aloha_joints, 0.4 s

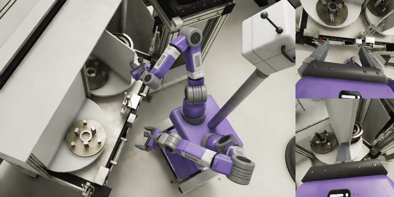R joints -66 -22 -66 136 82 -95 114, 288 -469 954, 5 -86 -51, -98 -15 16, 0. L joints 13 24 50 121 139 -23 10, 417 -73 915, 33 -55 -77, -80 -59 9, 94. Torso joints 55. Camera 725 246 2221, -30 -35 -89, -88 45 12
[0.227, 0.420, 0.870, 2.105, 2.425, -0.406, 0.181, 1.00, -1.155, -0.390, -1.152, 2.372, 1.428, -1.653, 1.996, 0.00, 0.055]

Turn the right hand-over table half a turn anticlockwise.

[0.218, 0.411, 0.868, 2.111, 2.422, -0.403, 0.191, 1.00, -1.090, -0.424, -1.130, 2.387, 1.430, -1.696, 1.984, 0.05, 0.055]
